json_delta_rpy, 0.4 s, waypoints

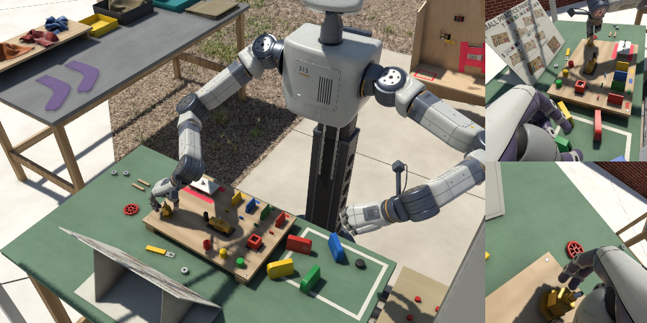R 606 -294 917, 0 0 -100, 33 -94 0, 45, tips 11 17 124, 25 77 125, 6 77 125, -10 41 60, -22 39 55. L 470 301 1100, -38 -32 -87, -65 76 0, 14, tips 15 -26 125, 15 -67 126, 7 -43 74, -10 -40 66, -21 -39 59. Base. Camera 1295 532 2013, -61 -44 -65, -57 82 -3

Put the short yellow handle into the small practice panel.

{"right": {"position": {"x": -0.1, "y": -0.3, "z": 4.5}, "rotation": {"roll": 0.0, "pitch": 0.0, "yaw": 0.1}, "grip": 0.46, "thumb": {"thumb_x": 2.7, "thumb_y": 0.4, "thumb_z": 0.4}, "index": {"index_x": -0.6, "index_y": -1.0, "index_z": -0.4}, "middle": {"middle_x": 0.7, "middle_y": -0.1, "middle_z": 0.0}, "ring": {"ring_x": 0.0, "ring_y": -0.5, "ring_z": 5.8}, "little": {"little_x": -0.1, "little_y": 0.1, "little_z": 2.9}}, "left": {"position": {"x": -0.1, "y": -0.2, "z": 0.2}, "thumb": {"thumb_x": -0.1, "thumb_y": 0.2, "thumb_z": -0.1}, "index": {"index_x": -0.1, "index_y": 0.1, "index_z": 0.0}, "middle": {"middle_x": -0.8, "middle_y": -0.1, "middle_z": -0.4}, "ring": {"ring_x": -0.1, "ring_y": 0.0, "ring_z": 0.0}, "little": {"little_x": -0.4, "little_y": 0.0, "little_z": 0.1}}}
